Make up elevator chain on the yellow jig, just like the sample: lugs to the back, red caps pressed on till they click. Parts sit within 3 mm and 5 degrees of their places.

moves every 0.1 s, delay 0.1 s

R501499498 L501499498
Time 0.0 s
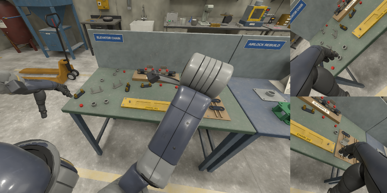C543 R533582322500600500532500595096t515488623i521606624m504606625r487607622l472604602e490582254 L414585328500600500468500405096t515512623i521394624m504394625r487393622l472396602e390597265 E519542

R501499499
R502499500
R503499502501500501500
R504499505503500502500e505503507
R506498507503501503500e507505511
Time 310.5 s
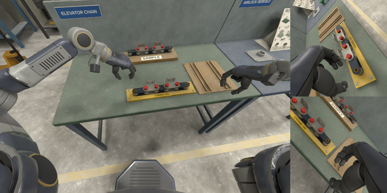C555 R593599330500600500457500590037t515521624i523572625m506573625r490540566l478539559e625582241 L474602349498599511404501473036t514479624i523427625m506428625r490460566l478461560e393565292 E500554

L450498485498481499500e474497460
L450498485498482499500e478499459
L451497486498482499500e481499458
L451498486498482499500e484500457
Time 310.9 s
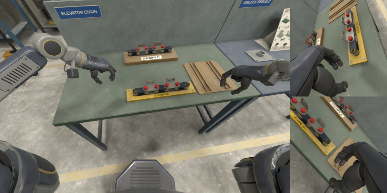C555 R593599331500600500457500590037t515521624i523572625m506573625r490540566l478539559e625583241 L452601343497600507415501447036t514479624i523427625m506428625r490460566l478461560e381565273 E500554

L450498485498482499500e488500458
L450498485497482499500e490499457
L451498485498482499500e494500460
L452497485498482499500e496500461
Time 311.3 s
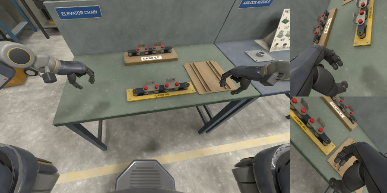C555 R593600331500600500456500590037t515521624i523572625m506573625r490540566l478539559e625583241 L430601337498600503433501425036t514479624i523427625m506428625r490460566l478461560e375565254 E500554

L456498486498483499500e498500466
L461498489499486499500e500500473
L472498492499490499500
L482499494499493500500
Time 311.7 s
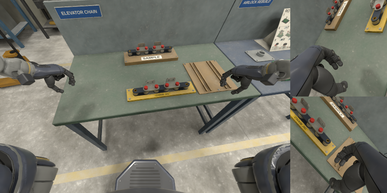C555 R593599331500600500457500590037t515521624i523572625m506573625r490540566l478539559e625582242 L411599331500600501454501411036t514479624i523427625m506428625r490460566l478461560e374565237 E500554

L491500497
L498499499500499500500
L500499499
hold
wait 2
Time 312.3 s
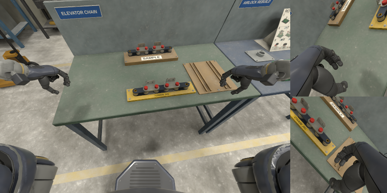C555 R593599331500600500457500590037t515521624i523572625m506573625r490540566l478539559e625582242 L409599330500600500457500410036t514479624i523427625m506428625r490460566l478461560e374565235 E500554

L501500499
hold
L501500499
hold
hold
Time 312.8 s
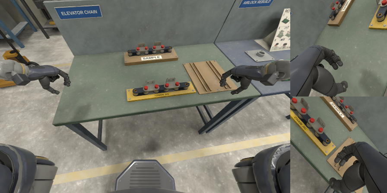C555 R593599331500600500457500590037t515521624i523572625m506573625r490540566l478539559e625582242 L409599330500600500457500410036t514479624i523427625m506428625r490460566l478461560e374565235 E500554

hold
hold
hold
hold
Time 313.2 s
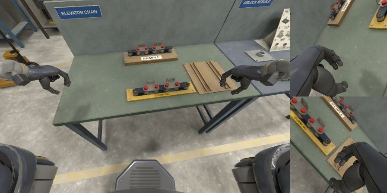C555 R593599331500600500457500590037t515521624i523572625m506573625r490540566l478539559e625582242 L409599330500600500457500410036t514479624i523427625m506428625r490460566l478461560e374565235 E500554

hold
hold
hold
hold
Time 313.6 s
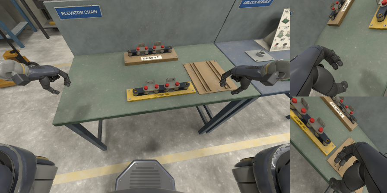C555 R593599331500600500457500590037t515521624i523572625m506573625r490540566l478539559e625582242 L409599330500600500457500410036t514479624i523427625m506428625r490460566l478461560e374565235 E500554

done
